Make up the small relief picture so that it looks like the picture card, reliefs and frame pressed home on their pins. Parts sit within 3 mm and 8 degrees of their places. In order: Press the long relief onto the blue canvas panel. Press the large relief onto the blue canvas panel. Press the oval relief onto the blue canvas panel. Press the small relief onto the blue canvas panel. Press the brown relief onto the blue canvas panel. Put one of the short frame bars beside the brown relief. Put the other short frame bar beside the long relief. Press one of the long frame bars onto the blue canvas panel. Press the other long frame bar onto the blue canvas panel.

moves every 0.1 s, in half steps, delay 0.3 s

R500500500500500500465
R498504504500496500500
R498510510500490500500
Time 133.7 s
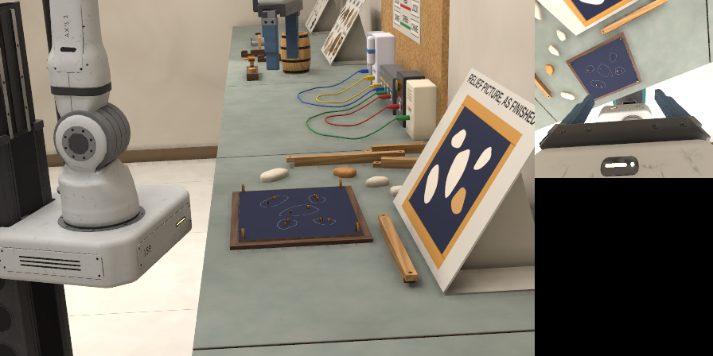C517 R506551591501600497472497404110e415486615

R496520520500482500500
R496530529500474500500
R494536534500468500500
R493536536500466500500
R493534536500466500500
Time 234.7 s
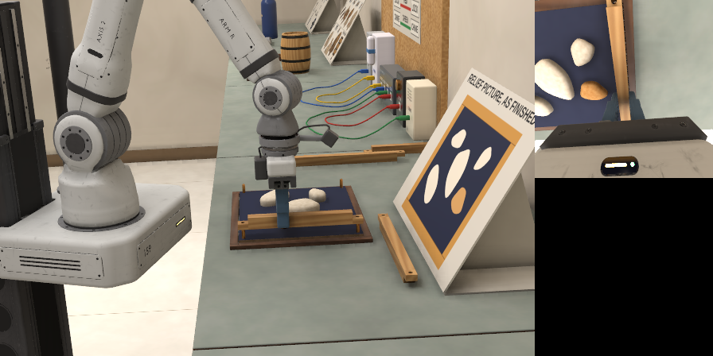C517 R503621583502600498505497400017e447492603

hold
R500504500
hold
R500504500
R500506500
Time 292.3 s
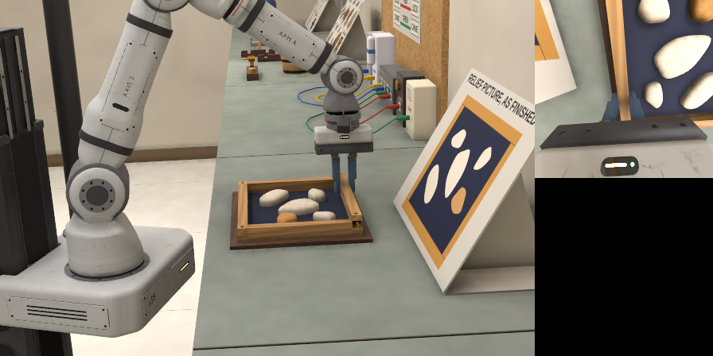C517 R532623630498600495400498496017e454519621

hold
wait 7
R500502500500500500500
hold
R500502500
R500500500500500500500
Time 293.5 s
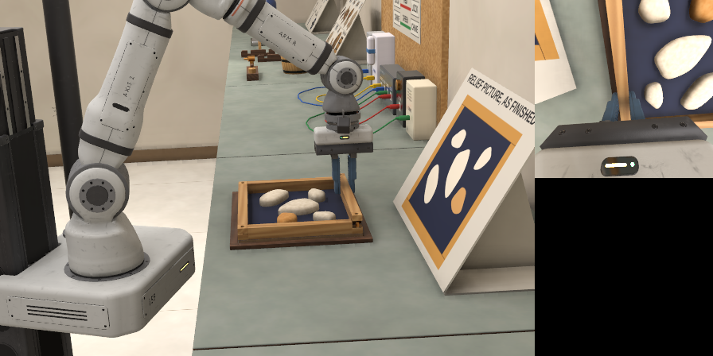C517 R532623630498600495400498496017e454519621

hold
R500502500
R500502500502500501500
hold
hold
hold
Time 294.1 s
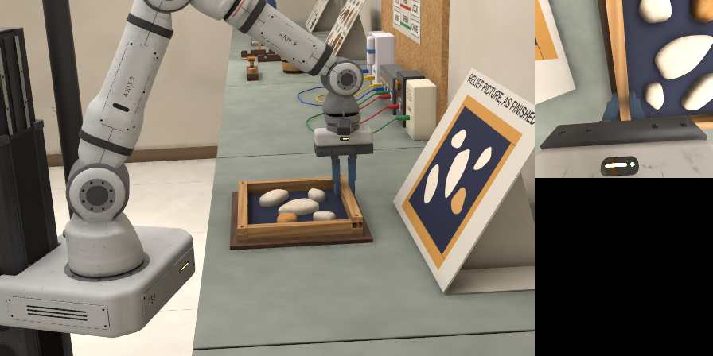C517 R532624630498600495400498495017e455519621

R500500500
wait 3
R500500500
R500502500501500498500
R500504500
R500504500
R500504500
R500504500
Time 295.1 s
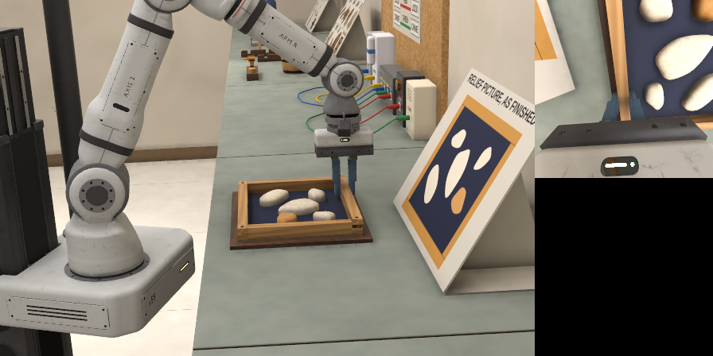C517 R532625630498600497400498495017e455519621

R500506500
R500506500
R500508500
R500510500
R500512500
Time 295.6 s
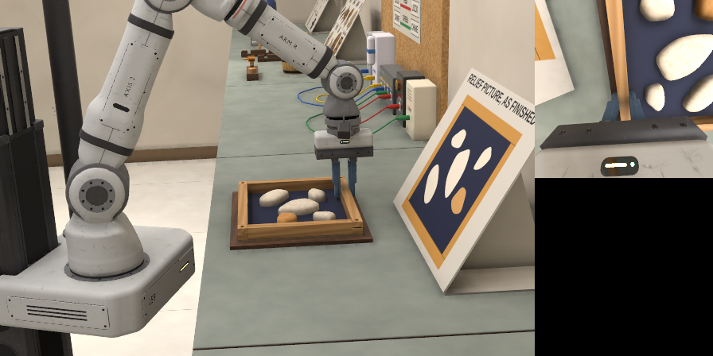C517 R532625630498600497400498495017e455519621

R500514500
R500516500
R500518500
R500520500
hold
R500522500
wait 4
R500514500
R500508500
R500504500
R500502500
R500500500
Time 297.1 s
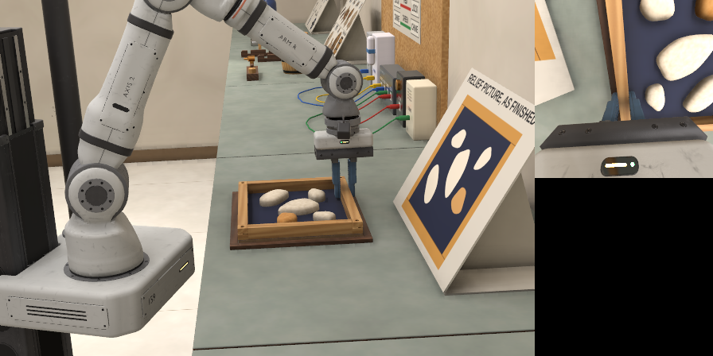C517 R532625630498600497400498495017e455519621

R500498500
R500496500
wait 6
R500498500
R500498500500500500515
R500500500500500500510
hold
hold
hold
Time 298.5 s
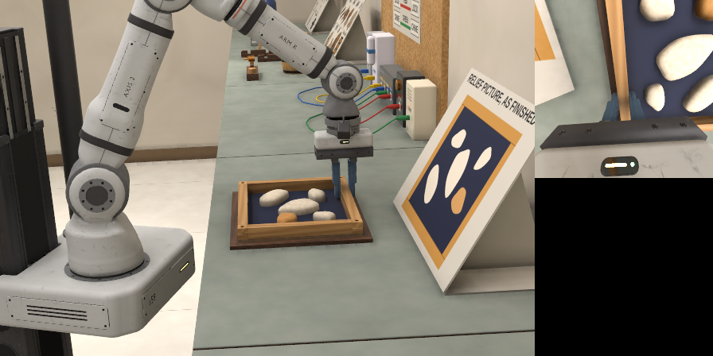C517 R532625630498600497400498495020e455519621

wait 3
R500484500
R500466500
R497446501502500501500
R495432502502500501540
R490424502502500501540
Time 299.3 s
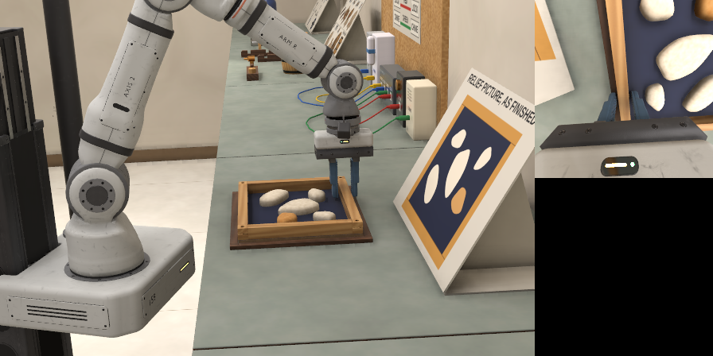C517 R532623630498600497400498495027e453518620

R486422503500500500540
R481426503500500500540
R476428505500500500540
R469430506500500500540
R466430507500500500540
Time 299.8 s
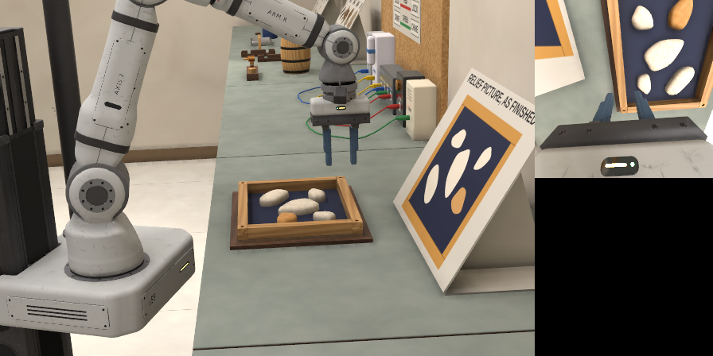C517 R530604631498600498400498495047e443515619

R462434508499500502540
R457436508499500502532
R453440508
R450442509
R448444510
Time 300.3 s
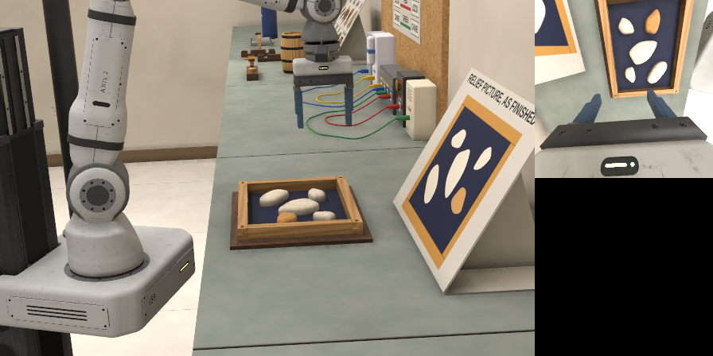C517 R521586632498600498400498495092e430512618

R450448511
R459464509
R476480505
R490490502
hold
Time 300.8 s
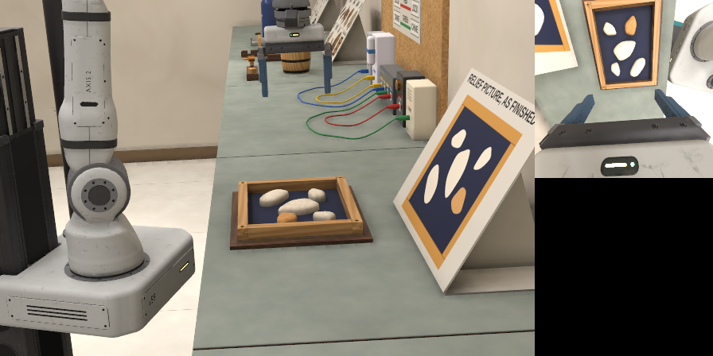C517 R509572635498600498400498495110e419511616

hold
hold
hold
hold
hold
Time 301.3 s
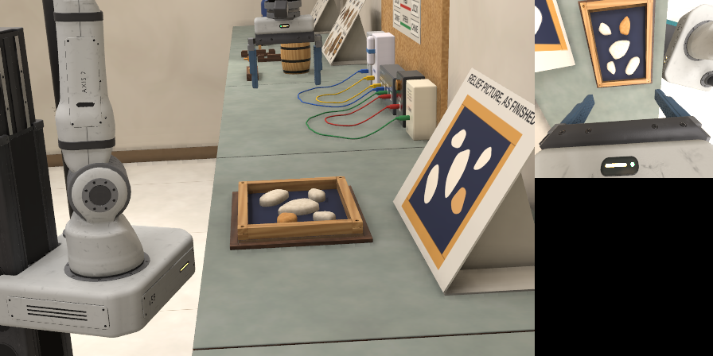C517 R506569635498600498400498495110e416511615

hold
hold
hold
hold
hold
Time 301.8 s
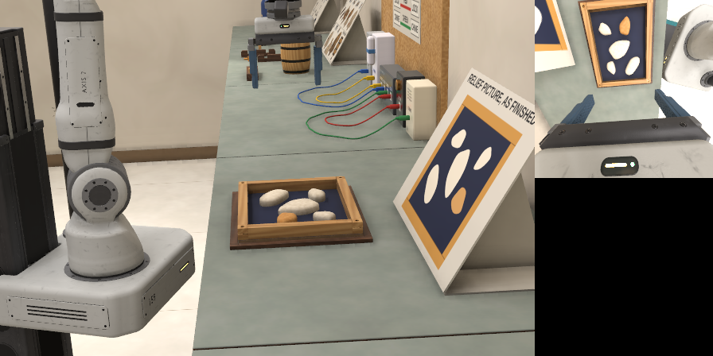C517 R506569635498600498400498495110e416511615

done
